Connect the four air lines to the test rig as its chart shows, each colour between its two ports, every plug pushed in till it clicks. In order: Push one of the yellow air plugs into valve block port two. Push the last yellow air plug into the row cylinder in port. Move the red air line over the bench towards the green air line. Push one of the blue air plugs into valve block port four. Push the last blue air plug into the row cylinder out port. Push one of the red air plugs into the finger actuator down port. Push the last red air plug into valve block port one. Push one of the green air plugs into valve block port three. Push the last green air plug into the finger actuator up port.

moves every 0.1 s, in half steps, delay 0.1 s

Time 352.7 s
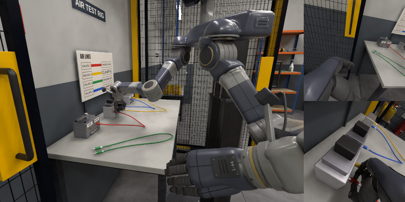C515 R435600530484598492518511598000t517536606i518557608m506545562r490543555l478542551e500543458 L524562327499569572600500502096t515512623i521394624m504394625r487393622l472396602e584554352

R498498504t501511494i502489493m500500499
R497498503
R496500501t502513493i503486492
R494500503t502516491i503484490m500500501
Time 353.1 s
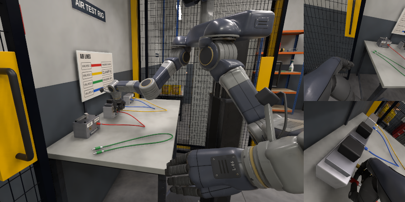C515 R435600530491599491517511598001t517535606i518557608m506545562r490543555l478542551e497541459 L525562327499569572600500502096t515512623i521394624m504394625r487393622l472396602e584554352

R493500504t502518489i504482488
Rt503520488i504481486
Rt503522486i504479484
Rt504523485i505478483
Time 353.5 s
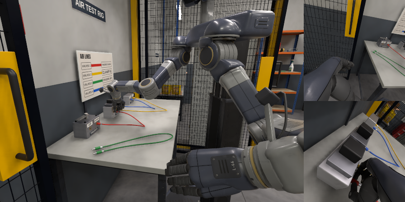C515 R434600531491599491517511598000t517536606i519557608m506545563r490543555l478542551e496541460 L525562327499570572600500502096t515512623i521394624m504394625r487393622l472396602e584554352

hold
R499500501
R496500501
R491500502
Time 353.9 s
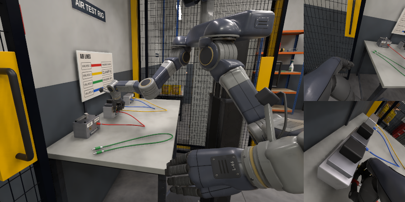C515 R434600530491599491517511598000t517536606i519557608m506545563r490543555l478542551e496541460 L525562327499569572600500502096t515512623i521394624m504394625r487393622l472396602e584554352

R490500504
R487498504
R483498505
R480500505
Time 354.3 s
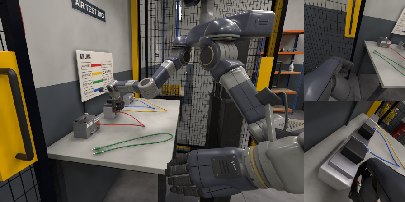C515 R433600531491599491517511598000t516536606i518557608m506545563r490543555l478542551e495541460 L525562327499569572600500502096t515512623i521394624m504394625r487393622l472396602e584554352

R480500505
R480500505
R490500504
R501498501
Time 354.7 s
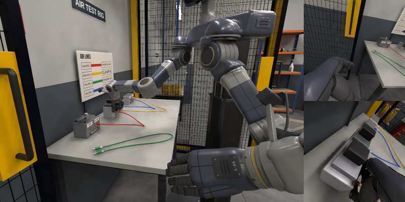C515 R432600531491599491518511598000t515536606i518557608m506545563r490543555l478542551e494540462 L525562327499569572600500502096t515512623i521394624m504394625r487393622l472396602e584554352

R508498500
R516498499
R516500499499500499500t504521486i505479484
Rt503522485
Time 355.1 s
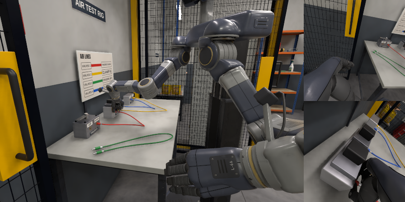C515 R432600531490599491517511598000t518536606i519557608m506545563r490543555l478542551e496541460 L524562327499570572600500502096t515512623i521394624m504394625r487393622l472396602e584554352

Rt502523484i505478483
hold
R510500502t501518489i504483488
Rt500506497i501493497
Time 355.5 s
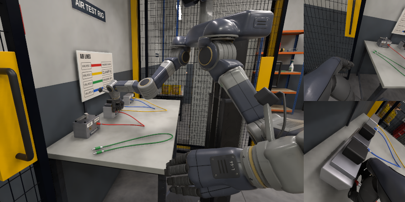C515 R433600531490599491517511598000t519536606i519556608m506545563r490543555l478542551e496541460 L524562327499570572600500502096t515512623i521394624m504394625r487393622l472396602e584554352

R507500502t500499500i500501500
R508498503t500498500i500502500
R508492500t500497501i500503500
R510476496t500496501i500504500
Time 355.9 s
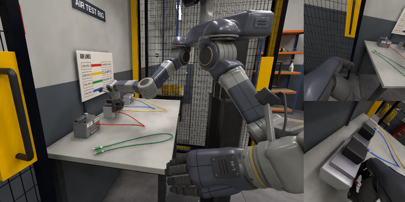C515 R433599531491599490517511598003t519534607i518558609m506545563r490543555l478542551e495540460 L525562327499570572600500502096t515512623i521394624m504394625r487393622l472396602e584554352

R512460486501498501500t499493501i499508500m500499505r500498504l500498504e514496479
R520444460501492504500t499496500i499506499m500498507l500499503e534496460
R527436432501488504500t499499499m500498507r500498507l501498506
R528446406503484506500m500500506r500500504l500500503
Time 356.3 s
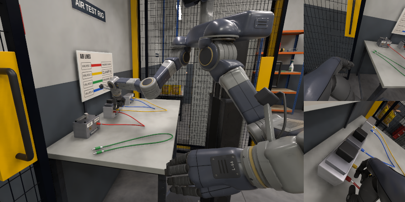C515 R436591526489599491514511598012t518528607i518565608m506544567r490542559l478541554e500539455 L524562327499570572600500502096t515512623i521394624m504394625r487393622l472396602e584554352

R523462392504482507500m500500504r500500502l500500503
R519478385502480509500m500500503r500500502l500500502
R516488385502478509500m500500502
R518496386502478509500r500500502
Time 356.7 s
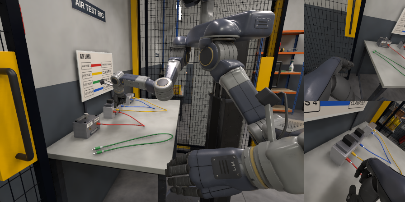C515 R441582503485598492500508600011t518528606i517566608m506543573r490541563l478540557e517539442 L525562327499569572600500502096t515512623i521394624m504394625r487393622l472396602e584554352

R519500388501478510500r500500502l500500501
R518502386501478510500e578512496
R513504384501478510500r500499501e568512503
R512508383500478508500l501499501
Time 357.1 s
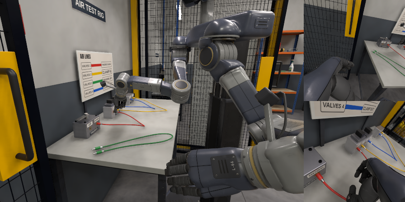C515 R444582477479597491483506598011t518528606i517566608m506543574r490541565l478540559e537541439 L524562327499570572600500502096t515512623i521394624m504394625r487393622l472396602e584554352

R512514383500478508500
R508516381498478510500
R505520381498478510500
R503526383498478510500
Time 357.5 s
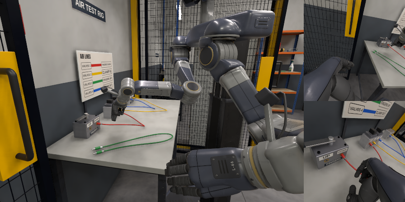C515 R446584450474596487466503594011t518528606i517566608m506543574r490540566l479539560e547542440 L524562327499569572600500502096t515512623i521394624m504394625r487393622l472396602e584554352

R499534387498480510500
R493544401498482507500
R486552417498486507500
R485550448498492504500
